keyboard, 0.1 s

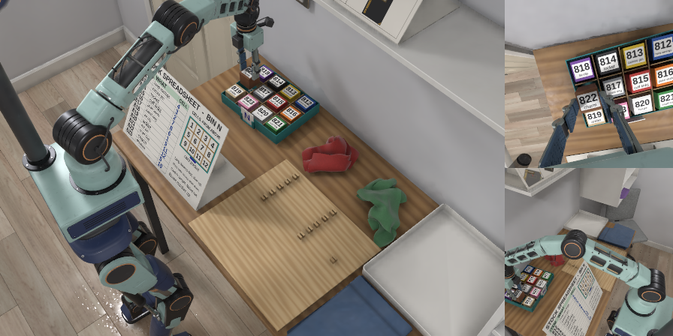R -64 1340 1417, 0 100 1, 68 0 -73, 48. Base. Camera 2251, -3 80 60, 100 4 0

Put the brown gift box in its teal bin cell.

> f2 x4
